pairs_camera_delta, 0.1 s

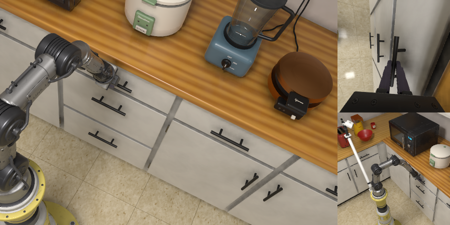R -202 -108 1319, 2 10 99, 45 -89 8, 12. Camera 1871, 23 -50 -84

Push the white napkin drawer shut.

position x=+2 y=-3 z=+1 rotation rx=+0.4 ry=+0.2 rz=+0.0 grip=-4
